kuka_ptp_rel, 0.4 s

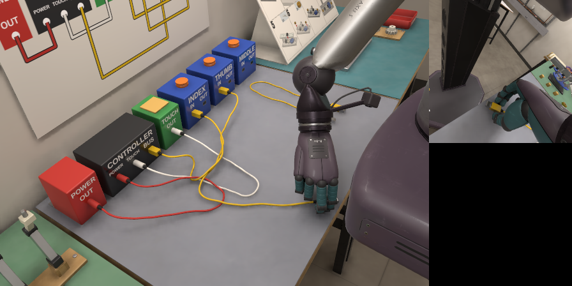R joints 63 76 40 120 132 -43 67, 254 -36 815, -2 -2 -100, -60 80 0, 20, tips 15 29 124, 24 65 126, 6 64 125, -10 40 66, -22 39 60. Torso joints 789. Base. Camera 43 451 1394, 55 -54 -64, -75 -66 -8

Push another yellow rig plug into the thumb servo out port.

GRIP(0.0)
SET_thumb({thumb_x 0.1, thumb_y 3.0, thumb_z 0.1})
SET_index({index_x 0.2, index_y -6.0, index_z -0.2})
SET_middle({middle_x 0.0, middle_y -4.3, middle_z 0.1})
